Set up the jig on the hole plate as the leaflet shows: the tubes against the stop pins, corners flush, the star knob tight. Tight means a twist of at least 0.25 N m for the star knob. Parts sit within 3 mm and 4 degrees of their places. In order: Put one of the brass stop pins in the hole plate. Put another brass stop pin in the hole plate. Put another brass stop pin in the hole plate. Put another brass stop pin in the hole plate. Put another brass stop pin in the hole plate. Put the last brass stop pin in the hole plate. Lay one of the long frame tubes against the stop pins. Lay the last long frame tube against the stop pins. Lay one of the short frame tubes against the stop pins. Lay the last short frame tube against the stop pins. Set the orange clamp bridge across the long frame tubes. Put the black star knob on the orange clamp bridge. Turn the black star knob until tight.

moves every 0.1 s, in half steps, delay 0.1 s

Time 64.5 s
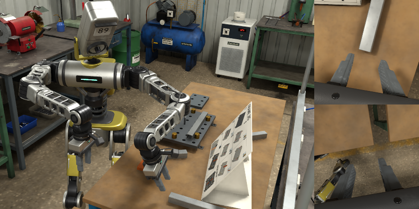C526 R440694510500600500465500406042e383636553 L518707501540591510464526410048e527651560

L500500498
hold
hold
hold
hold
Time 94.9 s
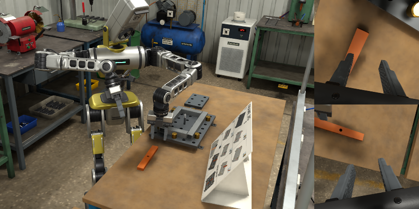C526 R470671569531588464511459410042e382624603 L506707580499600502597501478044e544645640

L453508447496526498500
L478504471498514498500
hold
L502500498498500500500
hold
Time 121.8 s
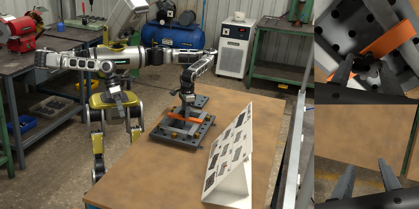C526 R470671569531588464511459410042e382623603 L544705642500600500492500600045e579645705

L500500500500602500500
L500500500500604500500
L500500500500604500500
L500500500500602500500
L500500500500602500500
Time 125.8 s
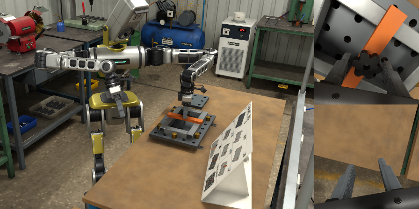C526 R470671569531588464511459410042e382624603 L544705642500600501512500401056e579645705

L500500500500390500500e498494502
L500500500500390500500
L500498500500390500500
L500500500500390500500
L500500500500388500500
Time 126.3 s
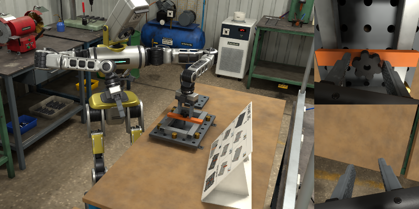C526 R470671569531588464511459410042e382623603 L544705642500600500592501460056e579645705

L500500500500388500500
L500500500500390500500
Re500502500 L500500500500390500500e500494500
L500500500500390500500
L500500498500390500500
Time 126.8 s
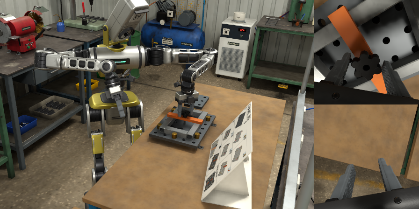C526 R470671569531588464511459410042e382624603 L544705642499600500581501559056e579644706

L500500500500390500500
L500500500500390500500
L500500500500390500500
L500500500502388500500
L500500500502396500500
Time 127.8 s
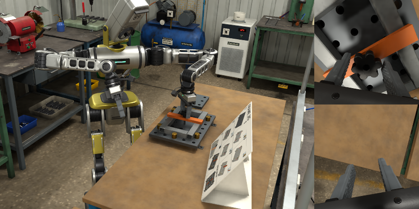C526 R470671569531588464511459410042e382624603 L545705642500600500462500593056e579645705

hold
hold
hold
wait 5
L500500500500546500500e498494500
L500500500500592500500
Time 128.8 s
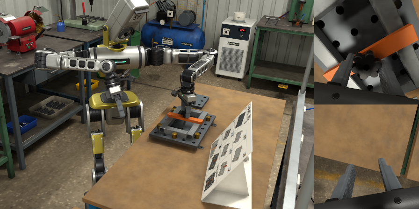C526 R470671569531588464511459410042e382623603 L545705642500600500466500594044e579645705

L500500500500610500500
L500500500500610500500
L500500500500610500500
L500500500500610500500
Re500502500 L500500500500612500500e500494500
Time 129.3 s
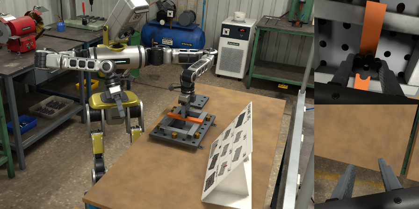C526 R470671569531588464511459410042e382623603 L544705642500600500562500578044e579645705

L500500500500612500500
L500500500500610500500
L500500498500610500500
L498500498500610500500
L498500500500610500500
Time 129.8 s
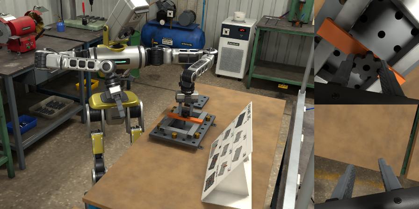C526 R470671569531588464511459410042e382624603 L545705642500600501599500486044e579645705

L498498500500612500500
L498498500500612500500e498496500
L498498500500612500500
L498498500500610500500
L496498500500610500500
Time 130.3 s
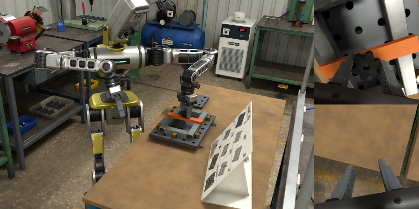C526 R470671569531588464511459410042e382624603 L545705642500600500538500408044e579645705

L496498500500612500500
L496498500500612500500
L496498500500610500500e498494500
L496498500500610500500
L496498502500612500500
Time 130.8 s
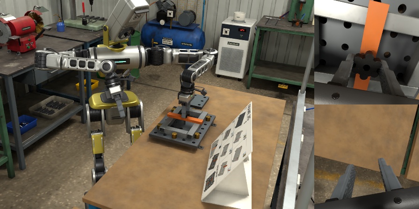C526 R470671569531588464511459410042e382623603 L545705642501600500440500420044e579644705

L498498502502612500500
L498498502502612500500
L498498502502610500500
L498498502502602500515
L498498502500564500512
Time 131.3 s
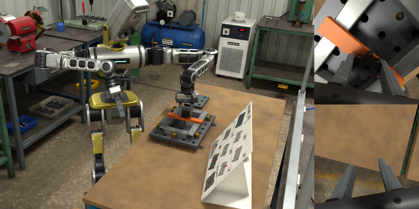C526 R470671569531588464511459410042e382623603 L545705642500600499401500510043e579645705

L500498500500524500500
hold
L500500500502492500500
Re500500502 L500500502500454500500e500492498
L500500500500412500500
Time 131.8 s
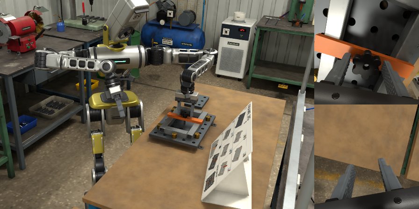C526 R470671569531588464511459410042e382623603 L545705642500600500403500523055e579644705

L500500500500392500500
L500500500500390500500
L500500500500390500500
L500500500500390500500
L500500500500388500500
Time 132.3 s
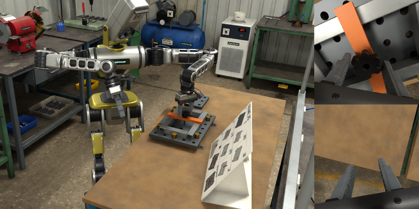C526 R470671569531588464511459410042e382623603 L545705642500600500421500439056e579644705

L500500500500388500500
L500500500500390500500e498496500
L500502500500390500500
L500500500500390500500
L500500500500390500500
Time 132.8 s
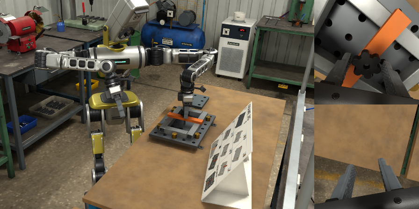C526 R470671569531588464511459410042e382623603 L544705642500600500523500403056e579645705

L500500500500390500500
L500500500500390500500
L500500500500388500500e498496502
L500500500500388500500
L500500500500390500500
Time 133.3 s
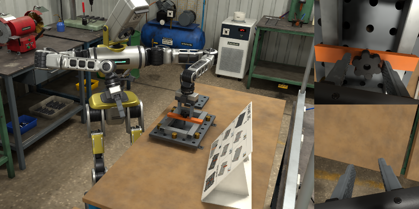C526 R470671569531588464511459410042e382623603 L544705642500600500596500471056e579644705

L500500500500390500500
L500500500500390500500
L500500500500390500500e498496502
L500500500500390500500
L500500500500390500500
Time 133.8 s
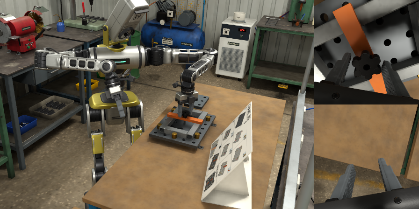C526 R470671569531588464511459410042e382623603 L545705642499600500574501567056e579644705

L500500500500388500500
L500500500500388500500
L500500500500390500500
L500500500502398500500
Re500502500 L500500500502436500500e500494496
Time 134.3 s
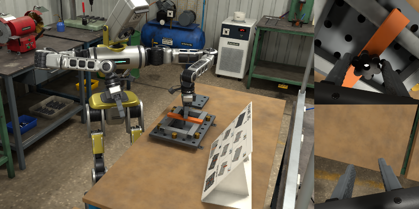C526 R470671569531588464511459410042e382623603 L545705642500600499480501598056e579645705

L500500500500476500500
hold
L500500500500500500477
hold
hold
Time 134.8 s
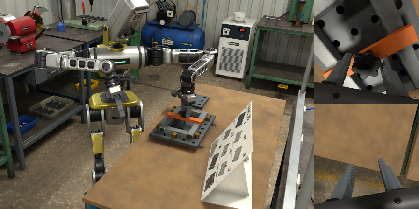C526 R470671569531588464511459410042e382623603 L545705642500600500461500592044e579644705

hold
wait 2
L500500500500544500500
L500500500500586500500
L500500500500600500500
L500500500500600500500
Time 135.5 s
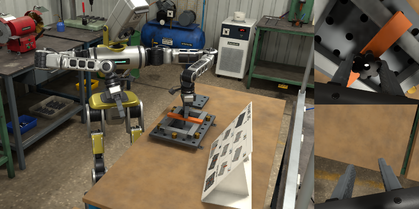C526 R470671569531588464511459410042e382623603 L545705642500600500511500599044e579645705

L500500500500602500500
L500500500500602500500
L500500500500602500500e498494500
L500500500500600500500
L498498500500600500500
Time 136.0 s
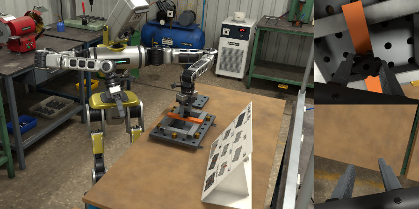C526 R470671569531588464511459410042e382623603 L545705642500600500587500549044e579644705

L498498500500602500500
L498498500500602500500
L498498500500602500500
L498498500500602500500
L498498500500602500500
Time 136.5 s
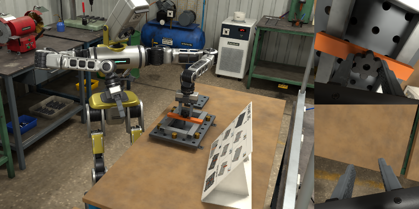C526 R470671569531588464511459410042e382623603 L545705642500600500591500458044e579645705

Re500500502 L498498500500602500500e500494500
L498498500500598500500
L498498500500580500500
L498498500500564500500
L498498500500556500500
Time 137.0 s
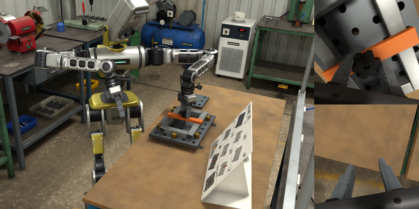C526 R470671569531588464511459410042e382623603 L545705642500600500532500405044e579645705

L498498500500552500500
L498498500500552500500
L498498500500552500500
L498498500500552500500
L498498500500552500500
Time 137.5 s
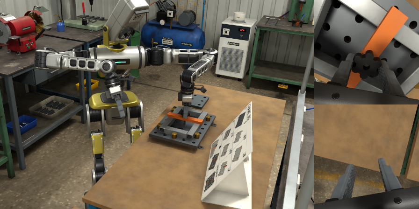C526 R470671569531588464511459410042e382623603 L545705642500600500484500401044e579645705

L498498500500552500500
L498498500500552500500
L498498500500552500500e498494500
L498498500500552500500
L498498500500552500500
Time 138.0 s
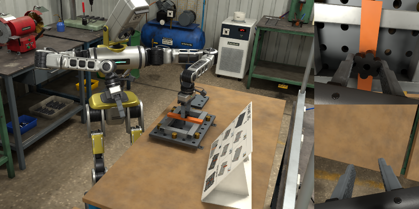C526 R470671569531588464511459410042e382623603 L545705642501600500440500420044e579644705

L498498500500554500500
L498498500500554500500
L498498500500552500500
L500498500500540500500
L500500500500484500500
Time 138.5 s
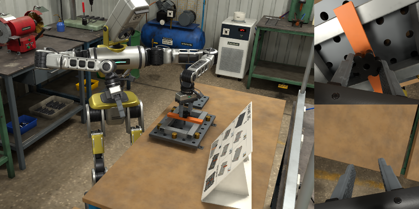C526 R470671569531588464511459410042e382623603 L545705642500600500412500453044e579645705

hold
hold
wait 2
L500500500500496500518
hold
hold
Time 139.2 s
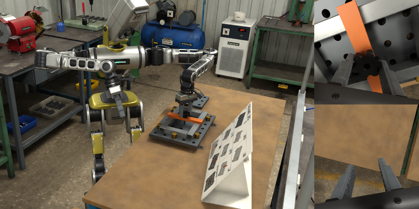C526 R470671569531588464511459410042e382623603 L545705642500600500418500443060e579645705

hold
L500488500
L500466500
L496440506
L487420519
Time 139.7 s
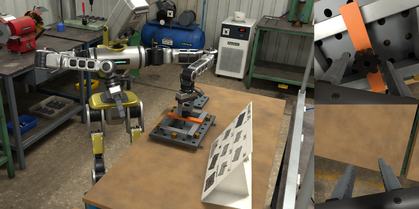C526 R470671569531588464511459410042e382623603 L545700642500600500418500442062e579644706

L478414537
L467424554
L463440558
L467456548
L478472531
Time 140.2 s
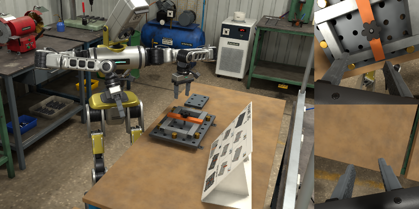C526 R470671569531588464511459410042e382623603 L537680654501600499418500442062e578642711

L491488514
hold
hold
hold
hold
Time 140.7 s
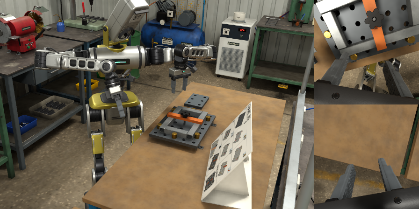C526 R470671569531588464511459410042e382623603 L535678657501600500418500442062e578641711

hold
hold
hold
hold
hold
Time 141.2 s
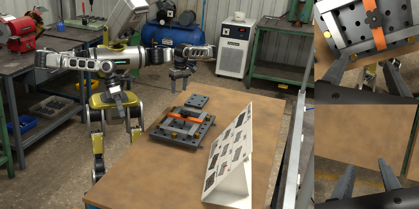C526 R470671569531588464511459410042e382623603 L535678657501600500418500442062e578641711

hold
hold
hold
hold
hold
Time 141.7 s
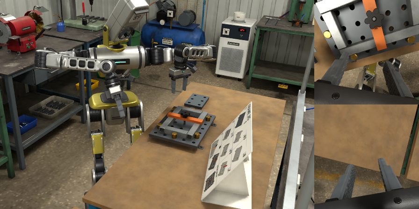C526 R470671569531588464511459410042e382623603 L535678657501600500418500442062e578641711

done
